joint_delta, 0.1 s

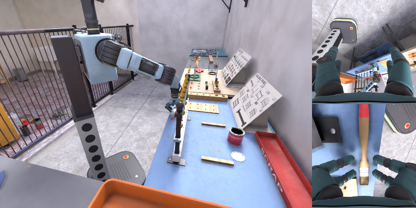R joints 63 18 -101 59 76 -61 -87, 507 -121 3, 0 0 -100, -70 71 0, 33, tips 19 -25 109, 19 25 110, -19 25 110, -19 -25 110. L joints 53 107 -60 107 -60 81 1, 341 439 303, 1 -38 -93, 100 3 0, 112, tips 18 66 131, 19 -66 131, -19 -66 131, -19 66 131. Torso joints 756. Base. Camera -113 -924 618, 44 77 -47, 86 -51 -3

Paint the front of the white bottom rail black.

R488490500477497512491501t500500500i500501500m500501500r500500500 Lt500500500i500500500m500500500r500500500 B500500500
